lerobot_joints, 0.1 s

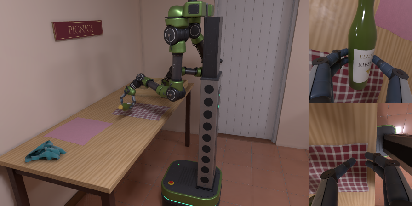R joints -40 -38 137 -27 -69 -136, 263 -129 102, 0 0 -100, -100 1 0, 21, tips 0 -20 145, 12 18 146, -12 18 147. L joints -26 -5 108 -43 -67 -149, 499 156 101, 16 35 -92, 97 11 21, 52, tips 0 34 145, 12 -35 146, -12 -34 146. Torso joints 708. Base. Camera -307 1659 726, 33 -88 -34, -94 -34 -3
{"right_j1.pos": -40.1, "right_j2.pos": -37.7, "right_j3.pos": 136.5, "right_j4.pos": -26.9, "right_j5.pos": -68.7, "right_j6.pos": -136.1, "right_grip.pos": 16, "right_thumb_x.pos": 0.0, "right_thumb_y.pos": -19.7, "right_thumb_z.pos": 145.4, "right_index_x.pos": 11.5, "right_index_y.pos": 18.2, "right_index_z.pos": 146.4, "right_middle_x.pos": -11.5, "right_middle_y.pos": 18.2, "right_middle_z.pos": 146.6, "left_j1.pos": -25.6, "left_j2.pos": -5.0, "left_j3.pos": 108.0, "left_j4.pos": -42.7, "left_j5.pos": -67.2, "left_j6.pos": -149.3, "left_grip.pos": 41, "left_thumb_x.pos": 0.0, "left_thumb_y.pos": 34.2, "left_thumb_z.pos": 144.5, "left_index_x.pos": 11.5, "left_index_y.pos": -34.5, "left_index_z.pos": 146.3, "left_middle_x.pos": -11.5, "left_middle_y.pos": -34.4, "left_middle_z.pos": 146.2, "t1.pos": 707.9, "forward.pos": 0.0, "left.pos": 0.0, "turn_left.pos": 0.0}

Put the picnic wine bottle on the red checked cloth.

{"right_j1.pos": -40.1, "right_j2.pos": -37.8, "right_j3.pos": 136.5, "right_j4.pos": -27.0, "right_j5.pos": -68.7, "right_j6.pos": -136.0, "right_grip.pos": 16, "right_thumb_x.pos": 0.0, "right_thumb_y.pos": -20.0, "right_thumb_z.pos": 145.4, "right_index_x.pos": 11.5, "right_index_y.pos": 18.3, "right_index_z.pos": 146.4, "right_middle_x.pos": -11.5, "right_middle_y.pos": 18.3, "right_middle_z.pos": 147.2, "left_j1.pos": -29.4, "left_j2.pos": -4.5, "left_j3.pos": 108.3, "left_j4.pos": -37.9, "left_j5.pos": -69.2, "left_j6.pos": -147.3, "left_grip.pos": 29, "left_thumb_x.pos": 0.0, "left_thumb_y.pos": 8.6, "left_thumb_z.pos": 137.0, "left_index_x.pos": 11.5, "left_index_y.pos": -13.1, "left_index_z.pos": 141.2, "left_middle_x.pos": -11.5, "left_middle_y.pos": -11.8, "left_middle_z.pos": 140.3, "t1.pos": 708.1, "forward.pos": 0.0, "left.pos": -0.2, "turn_left.pos": 0.0}
